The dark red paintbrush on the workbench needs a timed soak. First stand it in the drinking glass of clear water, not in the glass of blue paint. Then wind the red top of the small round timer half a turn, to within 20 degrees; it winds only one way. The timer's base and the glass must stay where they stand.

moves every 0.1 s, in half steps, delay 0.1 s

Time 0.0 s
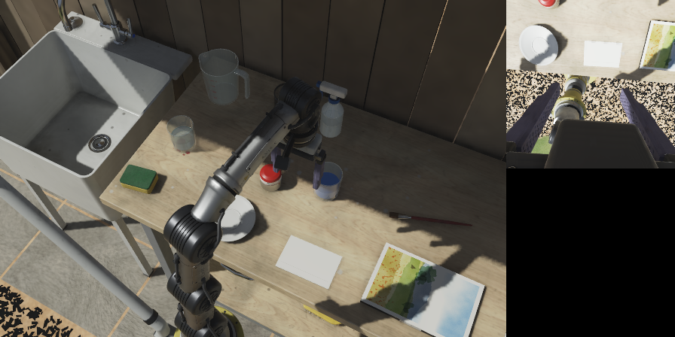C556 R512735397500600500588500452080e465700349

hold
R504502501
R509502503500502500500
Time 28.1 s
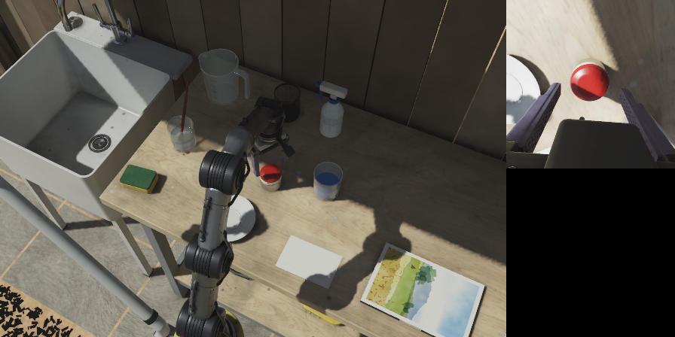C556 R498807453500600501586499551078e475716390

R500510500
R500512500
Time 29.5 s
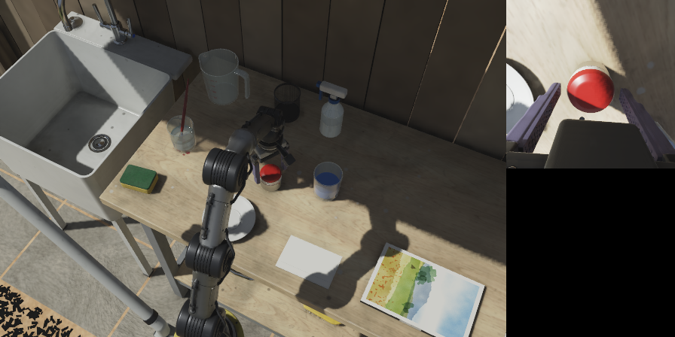C556 R498816452500600500586500551078e476718393

R500506500
R500502500
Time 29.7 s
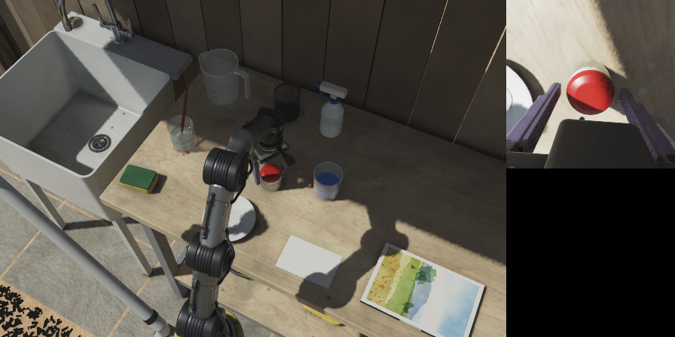C556 R498817452500600500586500551078e476718393

hold
hold
R499500502500502500494
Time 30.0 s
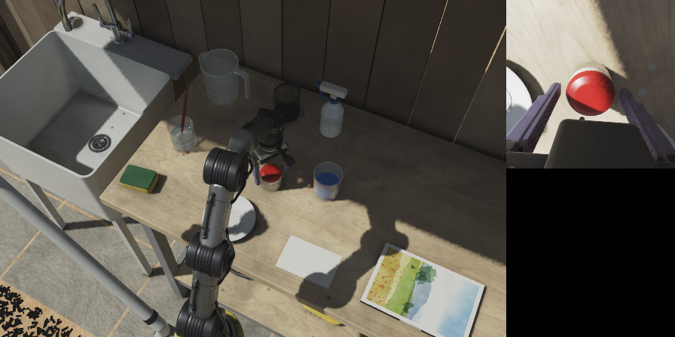C556 R498817452500600500586500551078e476719393

hold
R500500500500500500494
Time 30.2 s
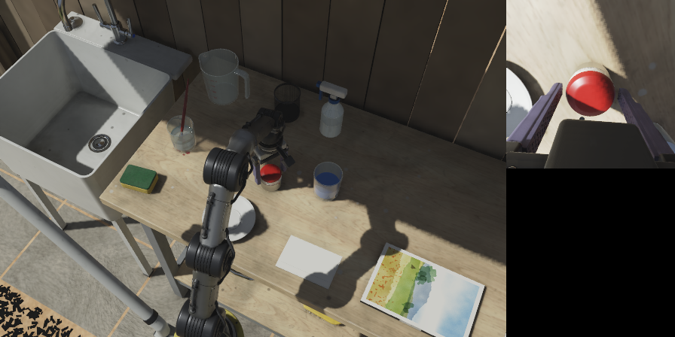C556 R498817452500600500586500550074e476719393

hold
R500500500500500500494
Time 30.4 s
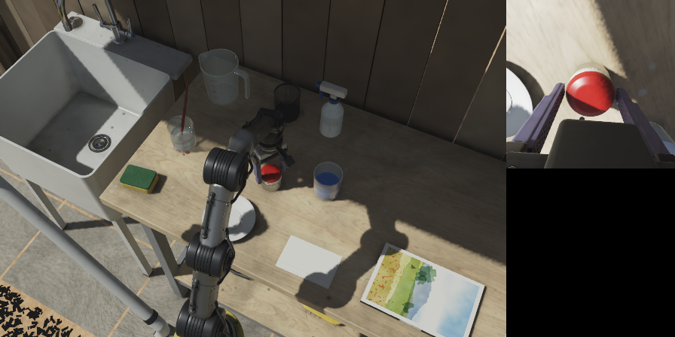C556 R498817453500600500586500550068e476719393

hold
R500500500500500500494
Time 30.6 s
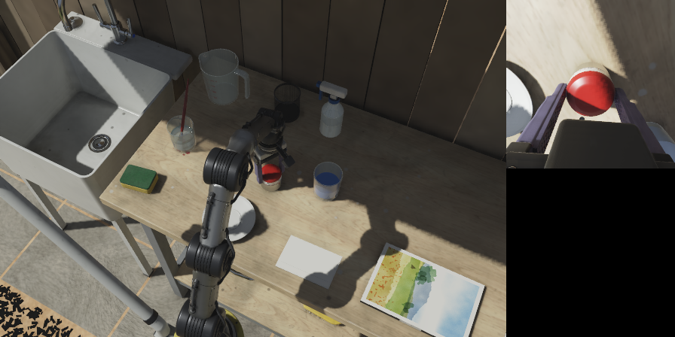C556 R498817452500600500586500550062e476719393

hold
hold
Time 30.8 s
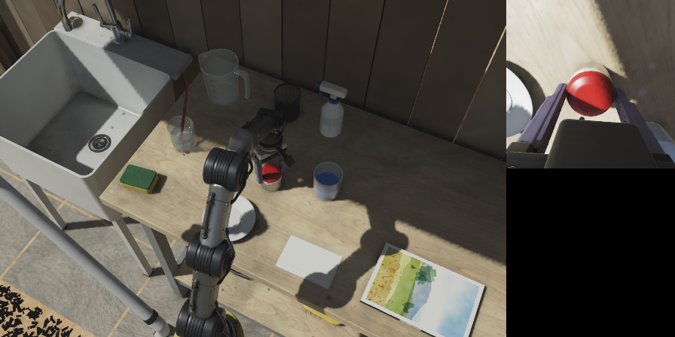C556 R498817453500600500586500550061e476719393

hold
hold
R500502500
R500504500
R500508500
R500510500
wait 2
R500508500500502500500
R500508500500508500500
R500508500500516500500
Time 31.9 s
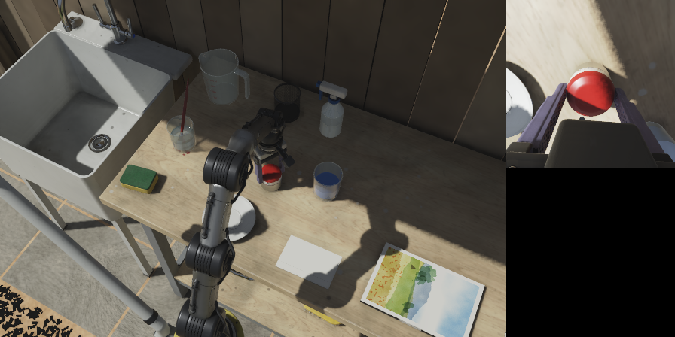C556 R498817453500600500587500549061e476719393

R500508500500522500500
R500510500500528500500
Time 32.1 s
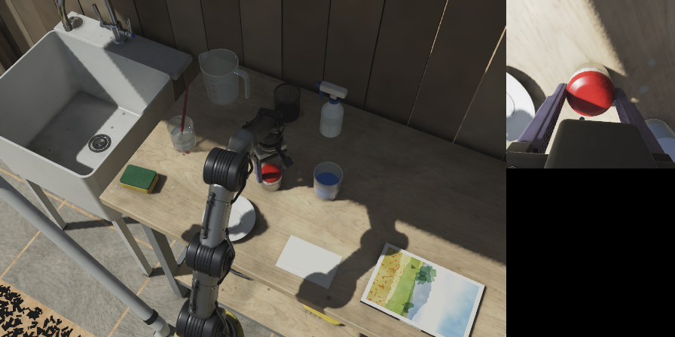C556 R498817452500600500590500543061e476719393

R500508500500532500500
R500508500500532500500
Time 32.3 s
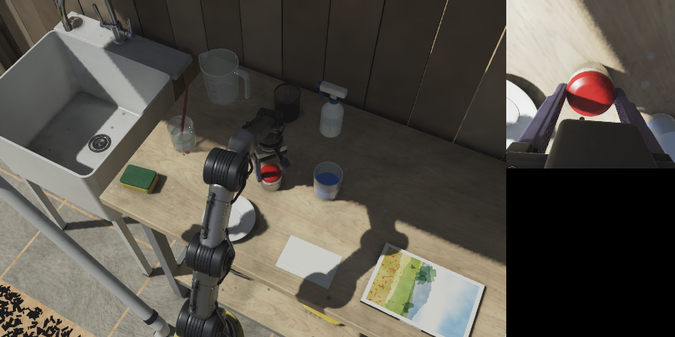C556 R498817452500600500594500533061e476719393

R500508500500532500500
R500508500500532500500
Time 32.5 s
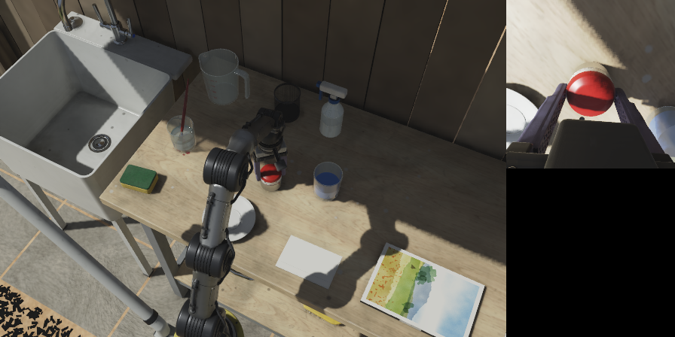C556 R498817452500600500597500524061e476719393

R500510500500534500500
R500510500500526500500
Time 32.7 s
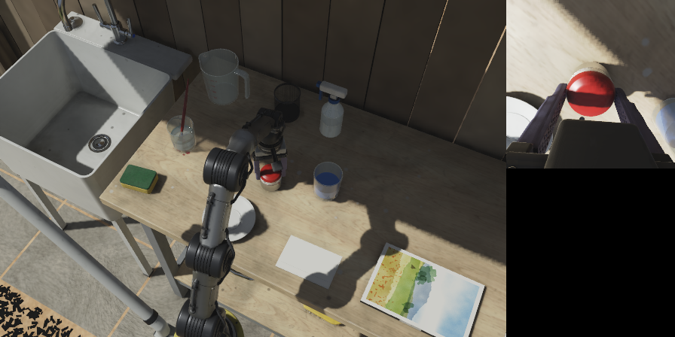C556 R498817452500600500599500513061e476719393

R500510500500512500500
hold
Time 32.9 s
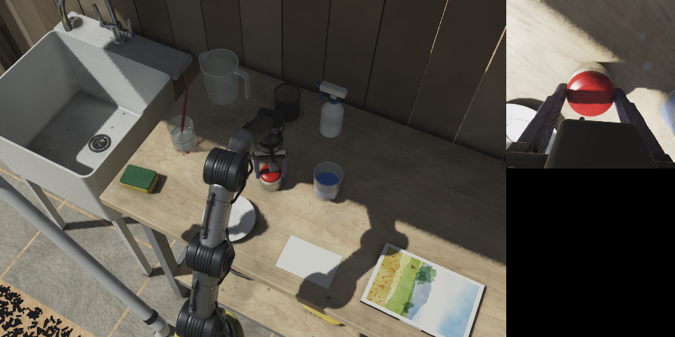C556 R497817452500600500600500502061e476719393

hold
R500510500500504500500
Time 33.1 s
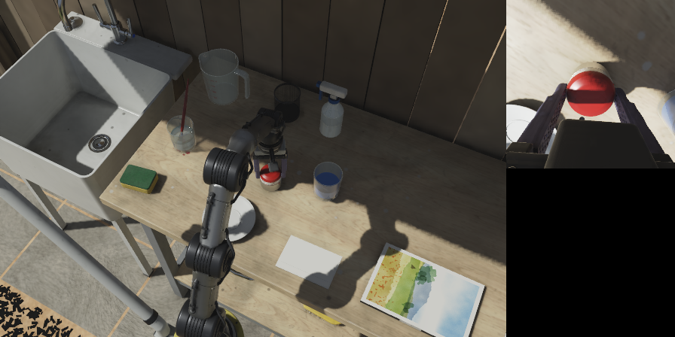C556 R497817452500600500600500501061e476719393

R500508500500510500500
R500508500500518500500
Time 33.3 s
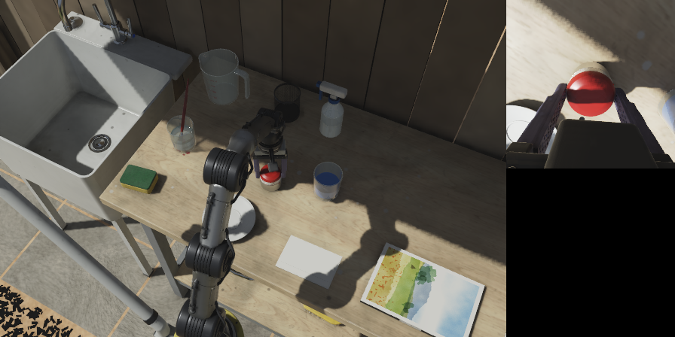C556 R497817452500600500600500499061e476719393

R500508500500530500500
R500510500500540500500
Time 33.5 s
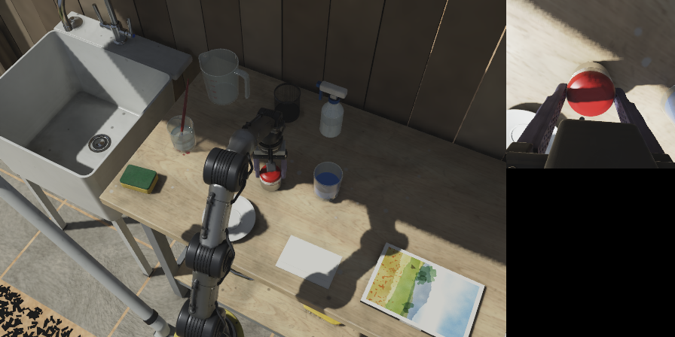C556 R497817452500600500600500491061e476719393

R500510500500548500500
R500508500500552500500
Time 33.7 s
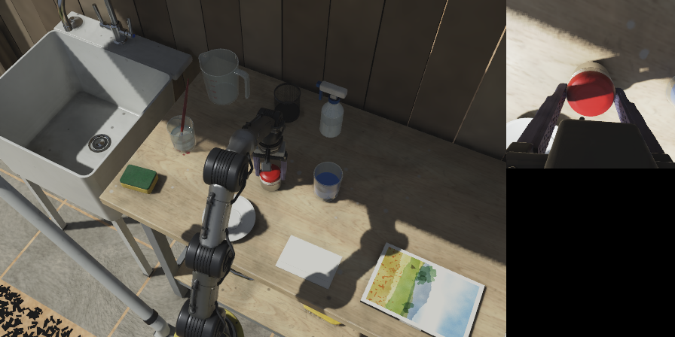C556 R497817452500600500597500475061e476719393

R502508501500554500500
R502508501500554500500
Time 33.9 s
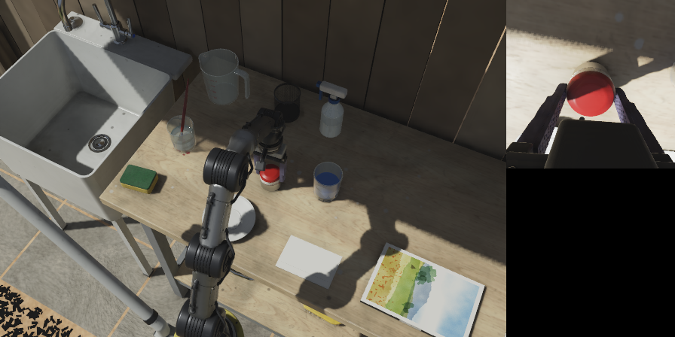C556 R497817452500600500592500461061e476719393

R500510500500554500500
R501510498500554500500
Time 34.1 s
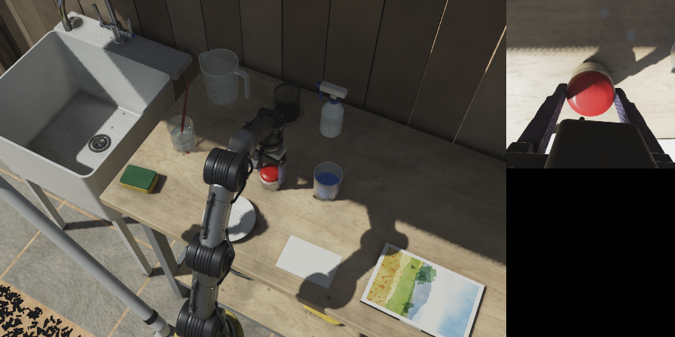C556 R497817453500600500579500439061e476719393

R501510498498554499500
R501510498498556499500
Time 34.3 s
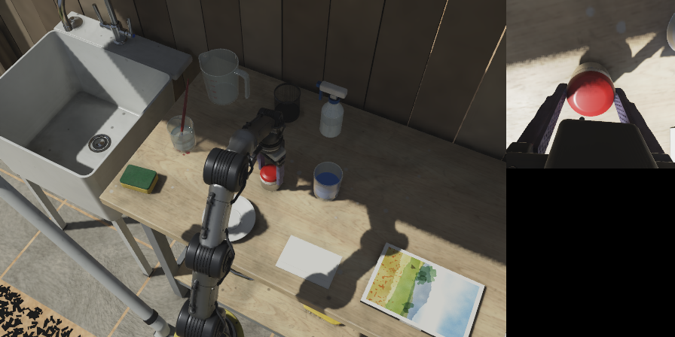C556 R497817453500600500565500424061e476719393

R501508498500556500500
R501510498498554499500
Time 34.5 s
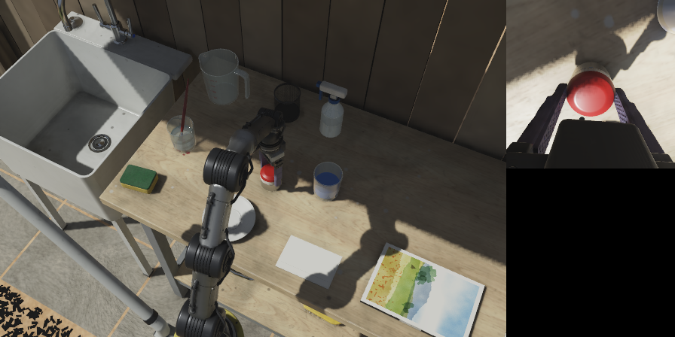C556 R497817453500600500548500412061e476719393

R501510498498554499500
R499510497500554500500
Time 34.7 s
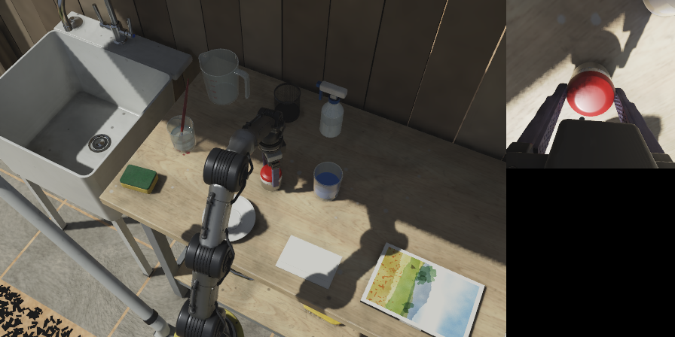C556 R497817453500600500530500405061e476719393

R499508497498554499500
R499510497498556499500
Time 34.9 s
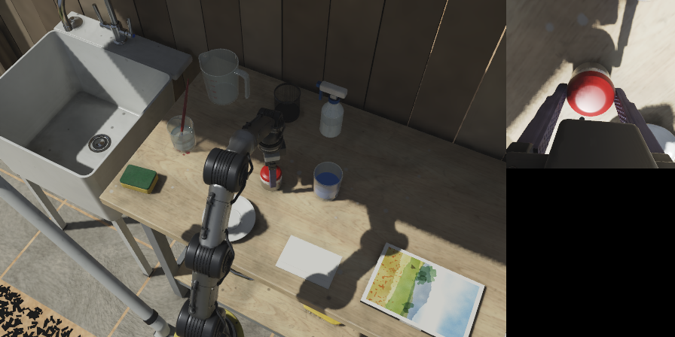C556 R497817453500600500510500400061e476719393

R499510497500556500500
R499510497497554501500
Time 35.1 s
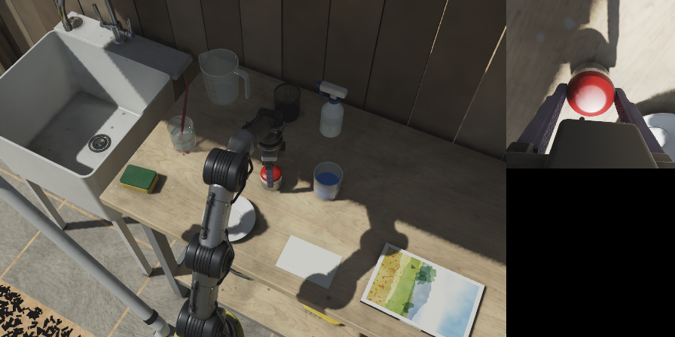C556 R497817453500600500489500401061e476719393

R499510497497554501500
R499510497500554500500
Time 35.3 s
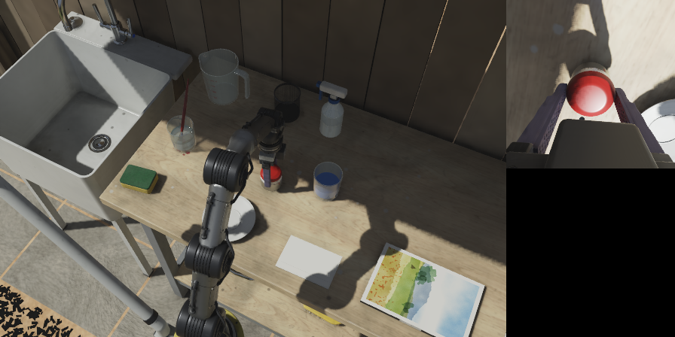C556 R497817453500600500469500405061e476719393

R499510496500554500500
R499510496497554501500
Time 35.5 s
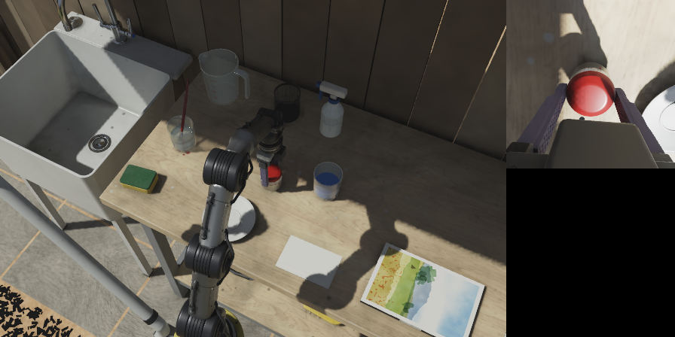C556 R497817453500600500455500411061e476719393

R499510497497554501500
R499508496499550502500
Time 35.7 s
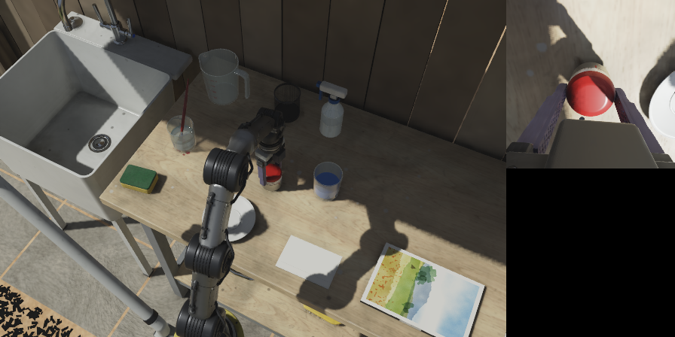C556 R497817453500600500434500425061e476719393

R499510496499544502500
R499510496497536501500
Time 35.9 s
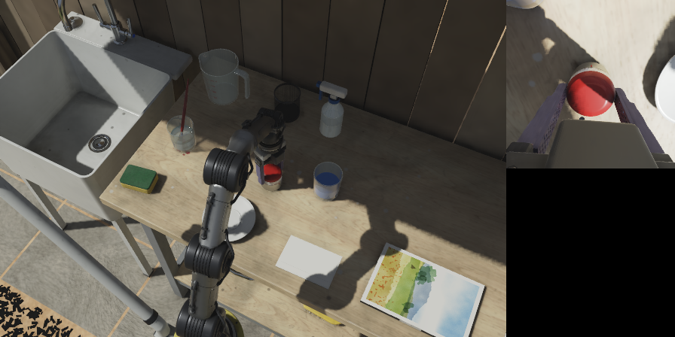C556 R497817453500600500422500438061e476719393

R499510496498524499500
R499510496497514501500
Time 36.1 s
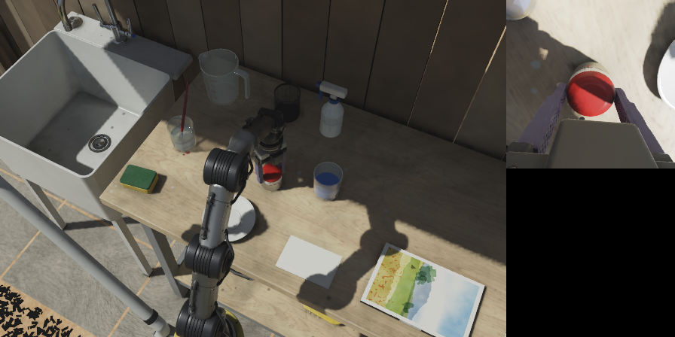C556 R497817453500600500415500448061e476719393

R499510496497506501500
hold
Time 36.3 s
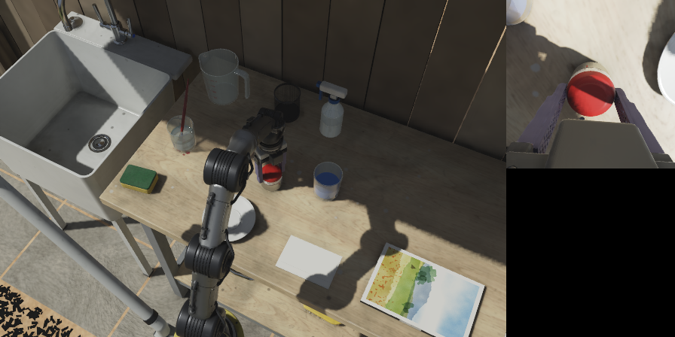C556 R497817453500600500413500451061e476719393

hold
R500500500500500500519
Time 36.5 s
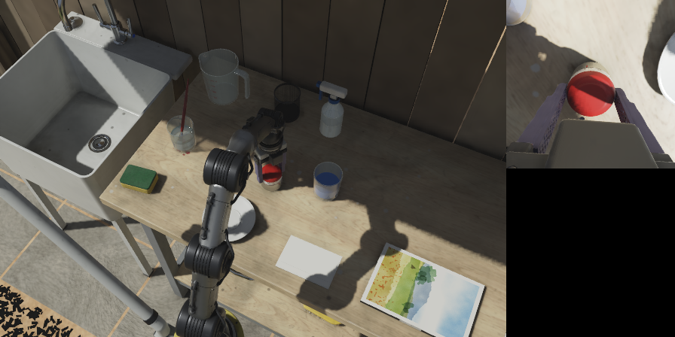C556 R497817453500600500413500451061e476719393

hold
hold
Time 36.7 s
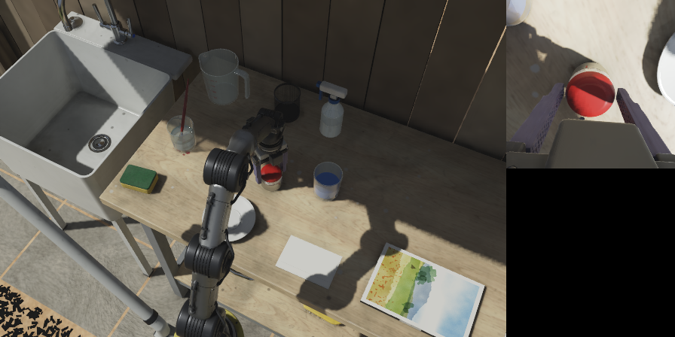C556 R497817453500600500413500451077e476719393

hold
R500498500
R499496497
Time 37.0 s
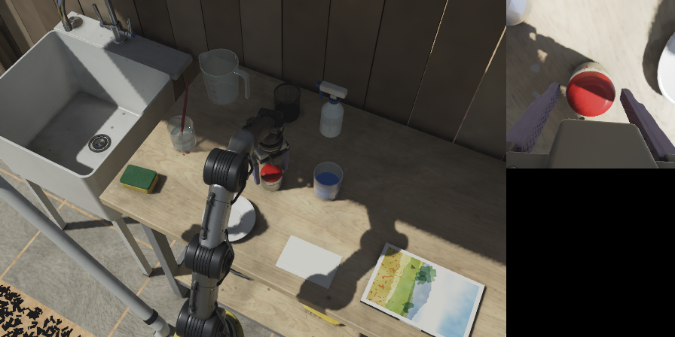C556 R497817453500600500413500451080e476719393

R499484497497500501500
R498468499
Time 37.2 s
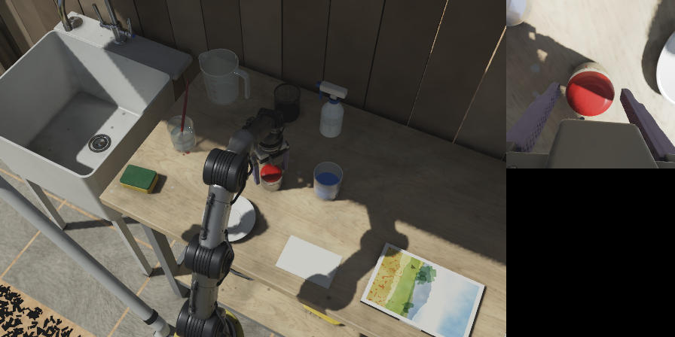C556 R497817453500600500413500451080e476719393

R499454502500500500500
R502444501
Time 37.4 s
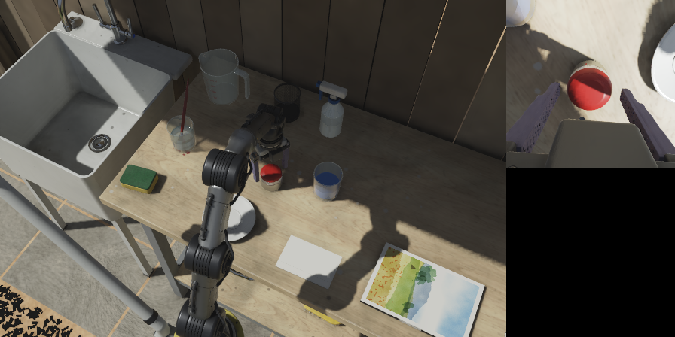C556 R497812453500600499413499451080e476718392

R502438501
R500434500
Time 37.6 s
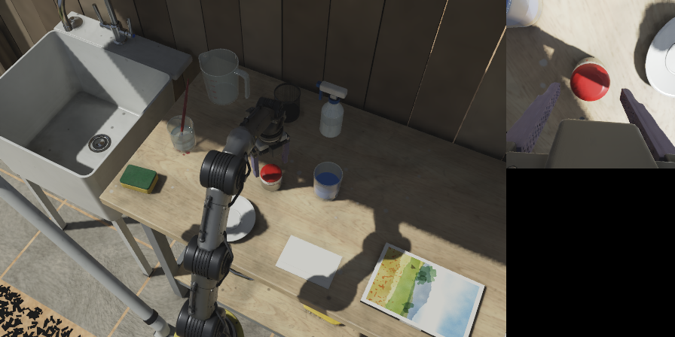C556 R497806453500600500413500451080e475716390

R497434501
R499438502
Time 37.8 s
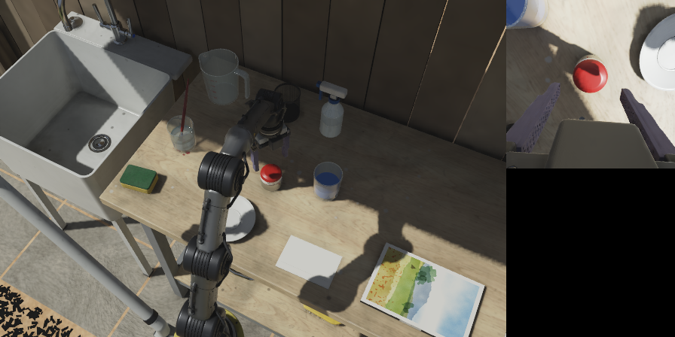C556 R497798453500600500413500451080e474715388

R500444500
R501452498
